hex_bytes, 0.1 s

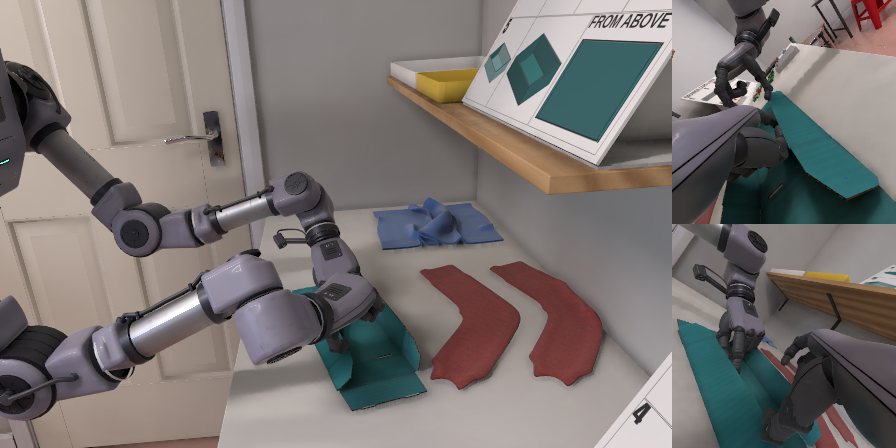R 6 427 712, 33 81 48, 46 -58 67, 43, tips 17 6 118, 24 85 120, 5 44 74, -11 40 66, -27 37 60. L -23 491 835, 21 97 -15, -16 18 97, 0, tips 32 -78 95, 27 -111 121, 5 -40 64, -11 -37 58, -27 -36 55. Base. Camera 490, -2 35 94, 100 6 0

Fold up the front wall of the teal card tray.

78E84F7D481981E7D78E68008008008008008008008008008008008008008008008037FB7F8800800800FFF8008008008017F27F6800800800800800800800800800800800800
